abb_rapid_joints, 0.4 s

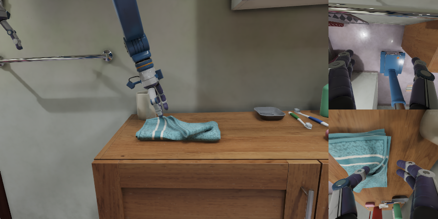R joints 107 7 69 -32 -39 19, 628 -355 65, 1 -30 -95, 100 -1 1, 60, tips 0 -39 146, 12 38 147, -12 38 147. L joints 132 0 66 0 -65 90, 659 225 307, 0 0 -100, 0 -100 0, 126, tips 0 75 145, 12 -74 147, -12 -74 147. Torso joints 822. Camera -153 -452 267, 96 11 -25, 10 -99 -5
T_ROB_R: MoveAbsJ [107.4,7.4,68.9,-31.6,-39.0,18.6], vmax, fine, tool0;
T_ROB_R: g_MoveTo 60.3;
T_ROB_R: Set_thumb [0.0,-39.3,145.6];
T_ROB_R: Set_index [11.5,37.9,146.6];
T_ROB_R: Set_middle [-11.5,38.3,146.5];
T_ROB_L: MoveAbsJ [131.7,0.1,65.8,0.0,-64.9,89.8], vmax, fine, tool0;
T_ROB_L: g_MoveTo 126.1;
T_ROB_L: Set_thumb [0.0,75.1,145.4];
T_ROB_L: Set_index [11.5,-74.1,146.5];
T_ROB_L: Set_middle [-11.5,-74.1,146.5];
Set_torso [821.6];

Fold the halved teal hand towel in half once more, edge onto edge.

T_ROB_R: MoveAbsJ [116.9,10.3,82.6,-41.5,-33.3,32.3], vmax, fine, tool0;
T_ROB_R: g_MoveTo 60.2;
T_ROB_R: Set_thumb [0.0,-39.6,145.7];
T_ROB_R: Set_index [11.5,38.3,146.6];
T_ROB_R: Set_middle [-11.5,38.4,146.4];
T_ROB_L: MoveAbsJ [131.6,0.0,65.7,0.0,-65.0,89.9], vmax, fine, tool0;
